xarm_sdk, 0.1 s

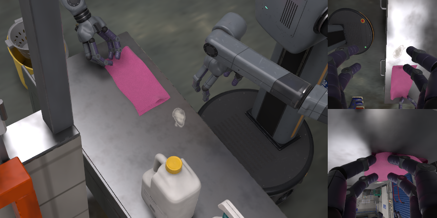R 589 -337 870, -20 62 -76, -95 -31 0, 22, tips 22 -21 174, 22 20 174, -22 20 174, -22 -19 174. L 424 60 1040, 0 0 -100, 100 -1 0, 99, tips 22 59 176, 22 -59 176, -22 -59 176, -22 59 176. Camera 1271 787 2453, -37 -43 -82, -82 58 7
right.set_servo_cartesian([589.0, -336.5, 870.4, 179.9, 40.3, -72.0])
right.set_gripper_position(124)
right.move_thumb(22.0, -21.0, 174.5)
right.move_index(22.1, 20.3, 173.7)
right.move_middle(-22.1, 20.3, 174.4)
right.move_ring(-22.1, -19.3, 174.1)
left.set_servo_cartesian([424.4, 60.4, 1040.0, -179.9, -0.1, 89.2])
left.set_gripper_position(558)
left.move_thumb(22.2, 59.4, 175.9)
left.move_index(22.1, -59.1, 176.1)
left.move_middle(-22.1, -59.2, 175.8)
left.move_ring(-22.1, 59.0, 175.6)

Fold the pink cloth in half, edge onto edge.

right.set_servo_cartesian([592.2, -335.3, 866.6, 180.2, 40.4, -72.0])
right.set_gripper_position(0)
right.move_thumb(22.0, 0.0, 165.8)
right.move_index(22.1, -8.7, 161.0)
right.move_middle(-22.1, -8.8, 160.7)
right.move_ring(-22.1, 9.8, 160.5)
left.set_servo_cartesian([425.4, 60.0, 1039.9, -179.9, -0.1, 89.2])
left.set_gripper_position(561)
left.move_thumb(22.2, 59.1, 175.8)
left.move_index(22.1, -59.2, 176.1)
left.move_middle(-22.1, -59.5, 175.8)
left.move_ring(-22.1, 58.6, 175.6)
